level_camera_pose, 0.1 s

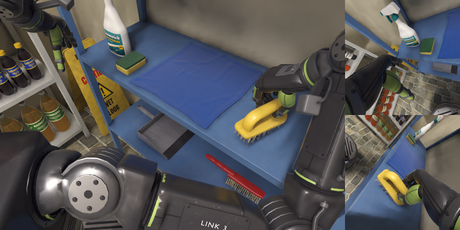R 206 384 351, 17 98 8, -69 6 72, 13, tips 16 33 123, 20 61 124, 4 63 125, -13 63 122, -28 61 109. L -305 333 533, 0 100 0, 6 0 -100, 96, tips 15 12 123, 21 -106 124, 4 -106 125, -13 -107 122, -28 -104 102. Camera 938, -4 74 67, 100 5 0
R552596338517598508431506572013t500500500i500500500m500500500r500500500l500500500 L424583383500600500506500400096t500500500i500500500m500500500r500500500l500500500

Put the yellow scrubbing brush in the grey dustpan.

R542594331510599509429501571000t499508498i500496499m500498499r500498499l500499500
